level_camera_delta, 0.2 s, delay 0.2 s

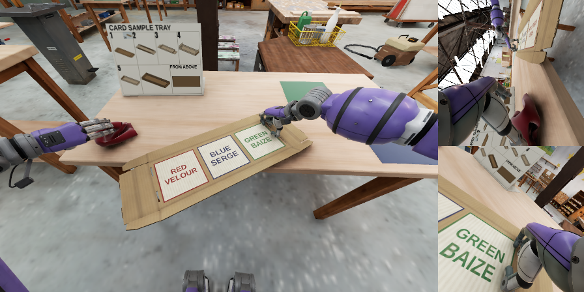R 202 437 429, 0 100 0, -42 0 91, 27, tips 16 18 106, 16 76 107, 6 44 73, -10 41 65. L -416 367 339, -1 62 78, -94 27 -23, 93, tips 15 8 124, 21 -99 126, 4 -102 126, -13 -102 122. Base. Camera 1275, 0 78 62, 100 0 0

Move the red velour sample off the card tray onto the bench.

R500502500500500500501t500500501i500501501m500500500r500500500 L501484481500500500501t500500500i500497499m500500500r500499499 B500500500
